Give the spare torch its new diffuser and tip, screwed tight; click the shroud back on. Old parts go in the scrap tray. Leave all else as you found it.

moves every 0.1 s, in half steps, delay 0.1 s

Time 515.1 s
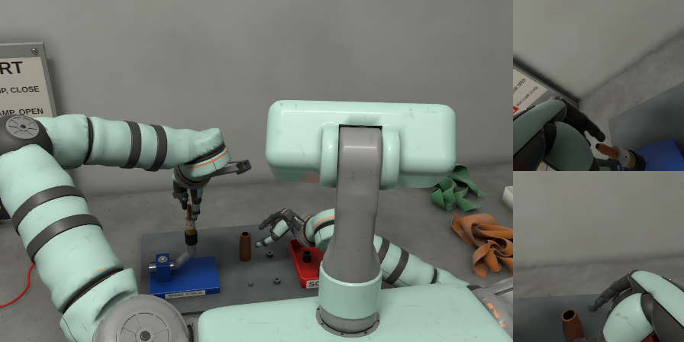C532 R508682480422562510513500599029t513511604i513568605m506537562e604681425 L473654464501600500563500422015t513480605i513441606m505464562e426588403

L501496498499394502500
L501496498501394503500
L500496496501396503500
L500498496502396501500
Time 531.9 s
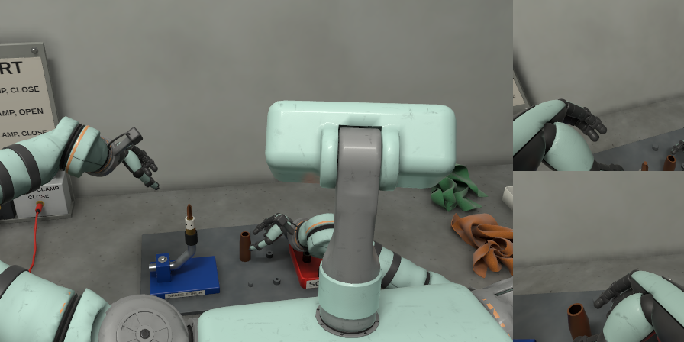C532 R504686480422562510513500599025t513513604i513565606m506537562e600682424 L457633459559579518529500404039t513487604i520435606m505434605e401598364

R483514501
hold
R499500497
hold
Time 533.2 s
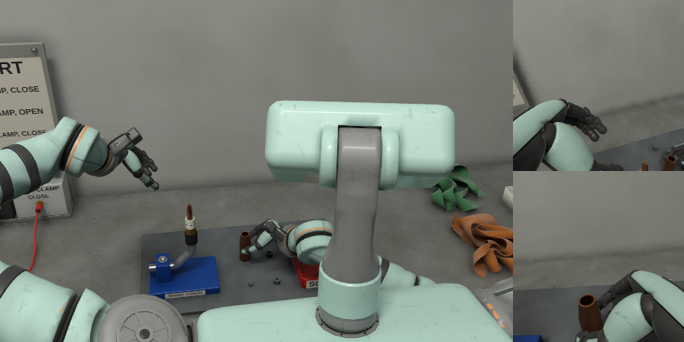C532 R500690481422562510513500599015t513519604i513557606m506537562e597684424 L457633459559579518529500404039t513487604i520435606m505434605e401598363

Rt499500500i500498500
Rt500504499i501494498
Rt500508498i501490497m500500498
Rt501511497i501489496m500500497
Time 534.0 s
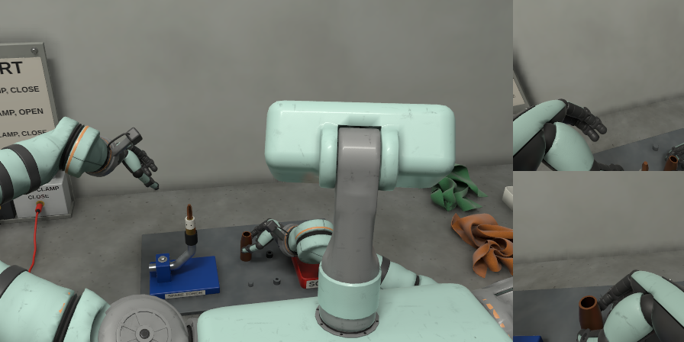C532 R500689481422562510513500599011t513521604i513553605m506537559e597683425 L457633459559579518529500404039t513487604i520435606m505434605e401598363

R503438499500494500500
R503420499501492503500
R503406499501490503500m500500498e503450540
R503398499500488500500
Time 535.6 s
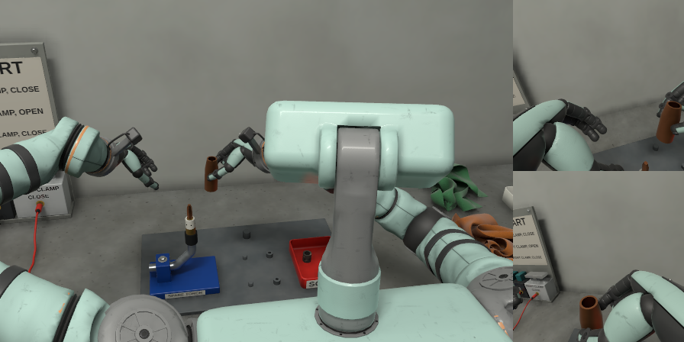C532 R482637469421561493492500600011t513521604i513554605m506537553e581652444 L457633459559579518529500404039t513487604i520435606m505434605e401598363

R462502471
R480498480
hold
hold
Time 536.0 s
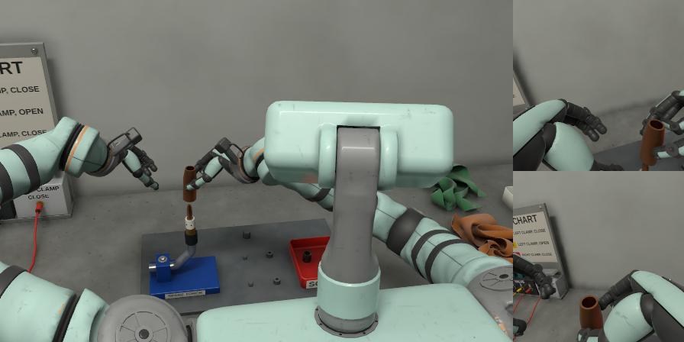C532 R474638464421561493492500600011t513521604i513554605m506537553e574652443 L457633459559579518529500404039t513487604i520435606m505434605e401598364

hold
R503498499
hold
R500502500499500497500
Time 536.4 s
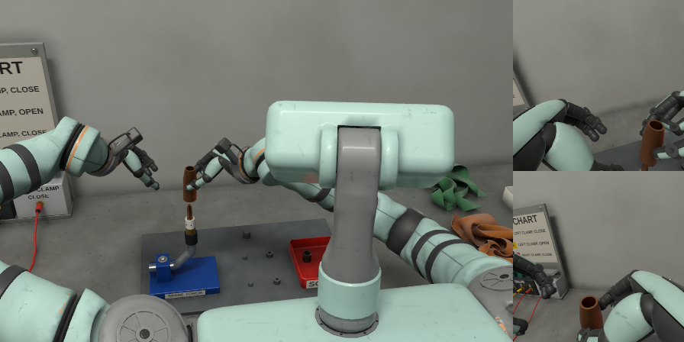C532 R474638464421561493492500600011t513521604i513554605m506537553e574652443 L457633459559579518529500404039t513487604i520435606m505434605e401598364

R497510501498500492500
R497520501497500491500
R497530501497500493500
R500534500
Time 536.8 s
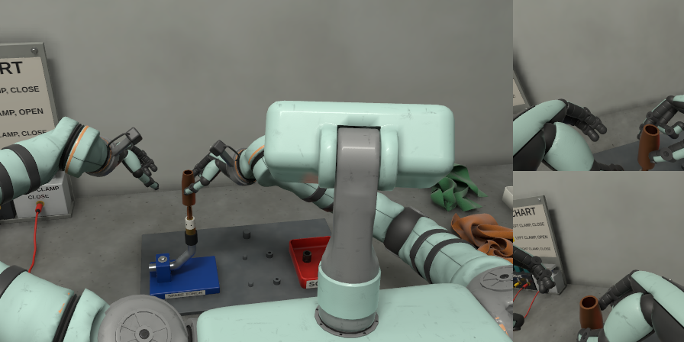C532 R473641464424565492492502600011t513521604i513554605m506537553e573651443 L457633459559579518529500404039t513487604i520435606m505434605e401598363

R504534498t502511498m500501500
R504524498
hold
R502500497
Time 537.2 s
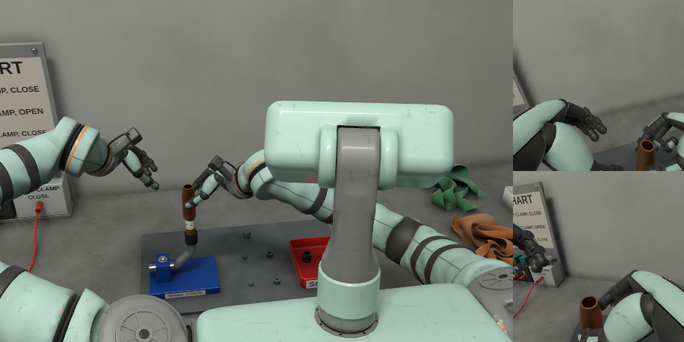C532 R473649464425566492492503600011t513521604i513554605m506538553e573656442 L457633459559579518529500404039t513487604i520435606m505434605e401598364

hold
hold
R503496499
hold
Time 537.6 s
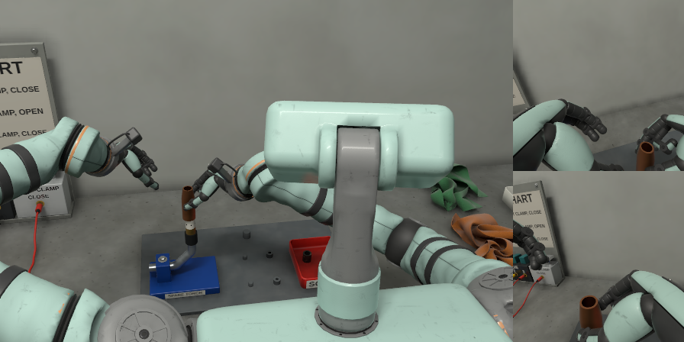C532 R473650464425566492492503600011t513521605i513554605m506538553e573656442 L457633459559579518529500404039t513487604i520435606m505434605e401598363

R504496498503500499500
R505496496504500498500
R505498496
R504502498
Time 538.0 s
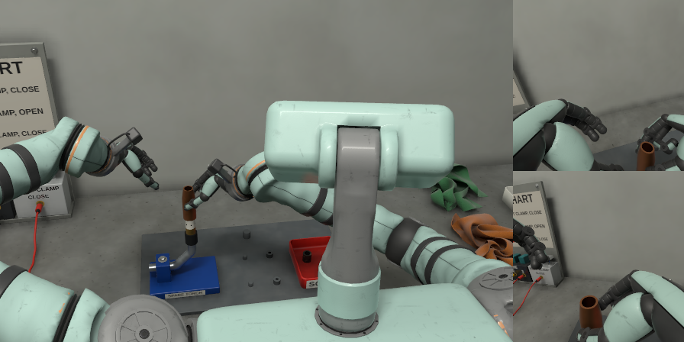C532 R473649464426566493492501600011t513521605i513554605m506538553e573656442 L457633459559579518529500404039t513487604i520435606m505434605e401598364

R503506499
R503508499
hold
hold
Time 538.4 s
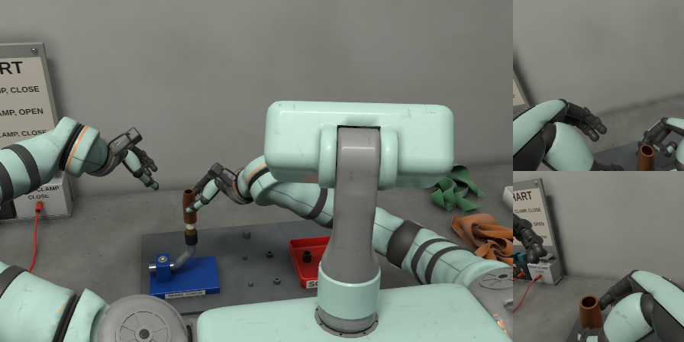C532 R473652465426567493492501600011t513521605i513554605m506538553e574657441 L457633459559579518529500404039t513487604i520435606m505434605e401598364

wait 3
R502496497
hold
R504496498
hold
R504496498
R502498497t501513496i501487496
R502512497t502518494i503482494
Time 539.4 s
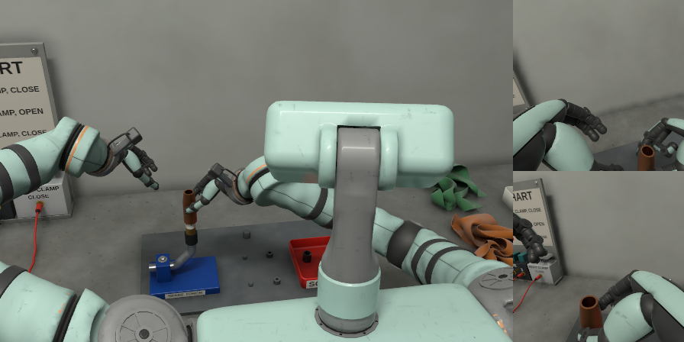C532 R473651464426567493492501600011t513521605i513554605m506538553e574657441 L457633459559579518529500404039t513487604i520435606m505434605e401598364

R502526497t502519494i503482493e508512495
R503528499t502519494i504480493
R503522499i503480493
R504516498
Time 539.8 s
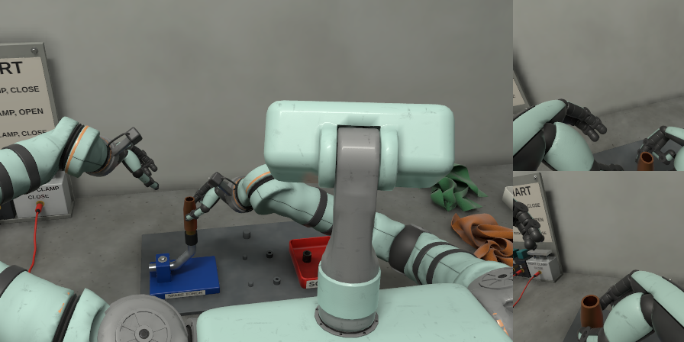C532 R473657464426566493492501600010t514523604i514553606m506538553e575660440 L457633459559579518529500404039t513487604i520435606m505434605e401598364

R502510497
R501506498
R503502499
R503498499
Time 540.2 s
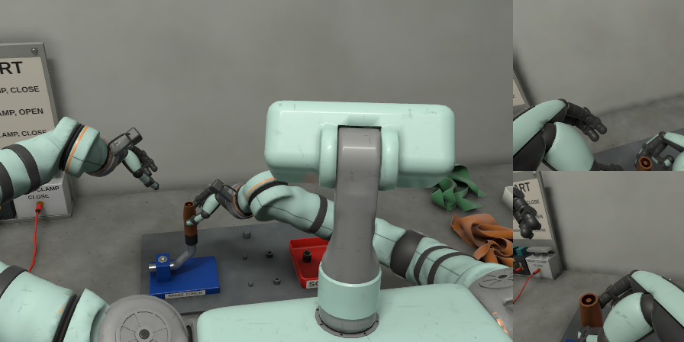C532 R473659464425566493492501600010t515523604i516553606m506538553e576661440 L457633459559579518529500404039t513487604i520435606m505434605e401598364

R503494499
R503492499
R503490499
hold
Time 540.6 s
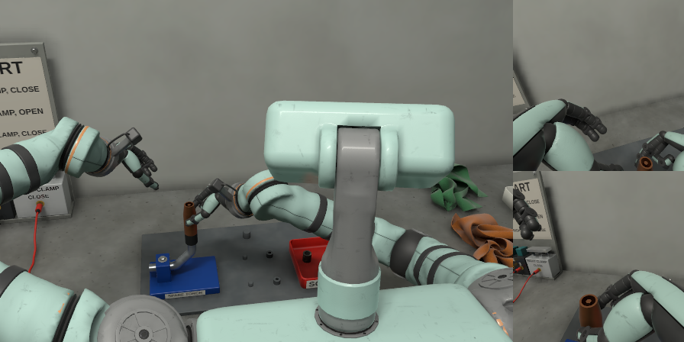C532 R473659464426567493492501600010t514522604i516553606m506538553e576661440 L457633459559579518529500404039t513487604i520435606m505434605e401598364

hold
Rt502515496i500485495 L504496498t500503500i500497500m500498500
Rt501505499i500495499 Lt500508500i500491500m500492500
Rt500499500i501500500 Lt500512500i500488500m500489500
Ri501501500 Lm500491500
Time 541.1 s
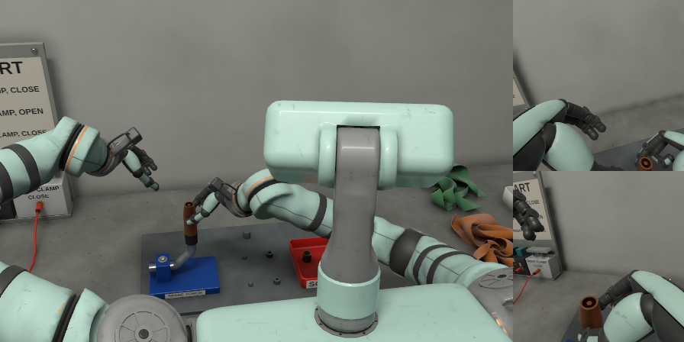C532 R473658464426567493492501600012t513521605i514554606m506538553e575661440 L457633459559579518529500404049t513491605i520429606m505430605e401598364

Rt501499500i501502500
Rt500499500i500502500
Rt500495500i500507500m500500501
Rt500489499i499511499m500499504
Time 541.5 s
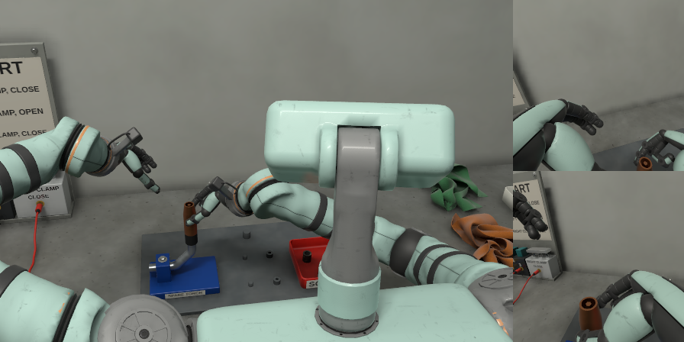C532 R473658464426566493492501600015t513519605i515556606m506538553e575661440 L457633459559579518529500404063t513499604i520423606m505423605e401598364

Rt500486500i498515499m500498506
Rt500484500i498517499m499499506
Rt500490500m499500505
Rt500495500
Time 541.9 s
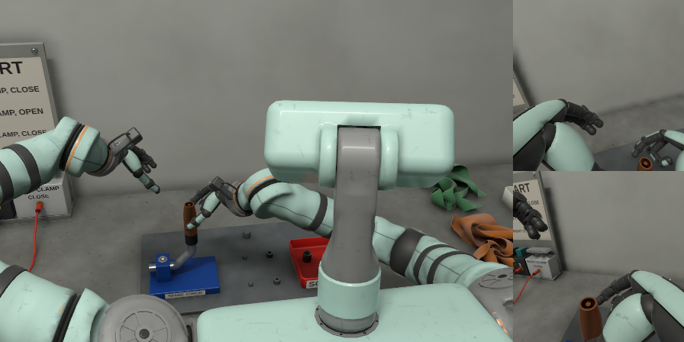C532 R473658464426567493492501600039t513503605i514574605m505536559e575661440 L457633459559579518529500404064t513499604i520423606m505423605e401598364

Rt500499500m500500502
hold
R504494498 L501494498
R520482499 L496488495
R538466500 L491480492
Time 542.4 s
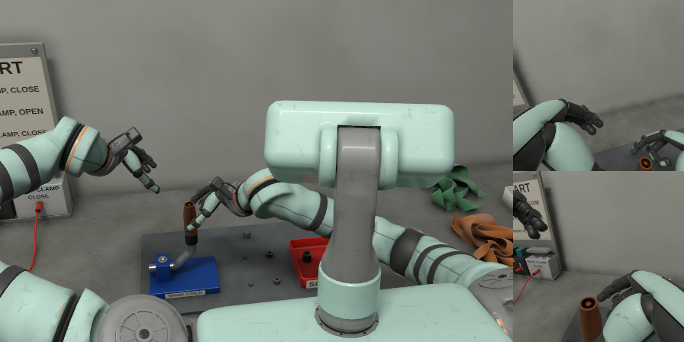C532 R473658464426567493492501600043t513501605i513578605m505536562e576661440 L457633459559579518529500404064t513499604i520423606m505423605e401598364

R550450504 L490476494
R557438503 L490476494
R562432504 L488476492
R562430504 L487478494
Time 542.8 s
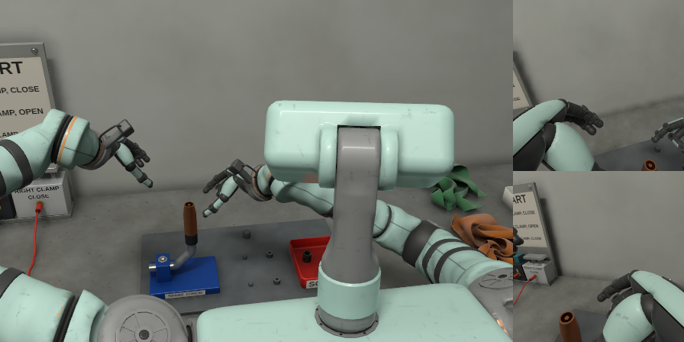C532 R483648465425566493492501600043t513501605i513578605m505536562e583657442 L454628458559579518529500404064t513499604i520423606m505423605e401598361

R553438503 L493486496
R542452501
R524472499
R510488499
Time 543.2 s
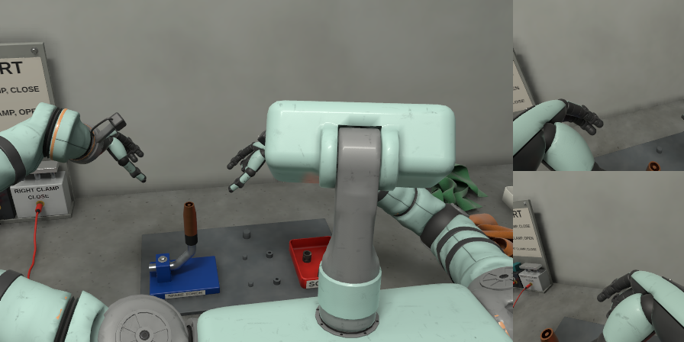C532 R494635466425566493492501600043t513501605i513578605m505536562e590649445 L452626457559579518529500404064t513499604i520423606m505423605e401598360

hold
hold
hold
hold
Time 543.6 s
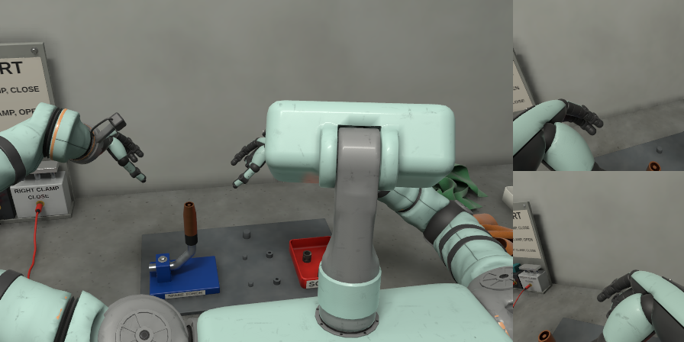C532 R495634466426566493492501600043t513501605i513578605m505536562e591648445 L452626457559579518529500404064t513499604i520423606m505423605e401598360

hold
hold
hold
hold
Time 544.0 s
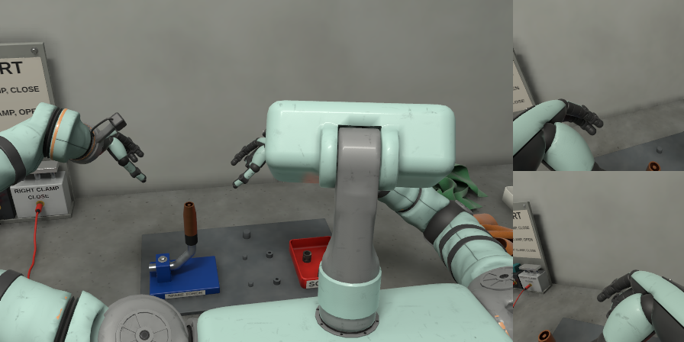C532 R495634466426566493492501600043t513501605i513578605m505536562e591648445 L452626457559579518529500404064t513499604i520423606m505423605e401598360

hold
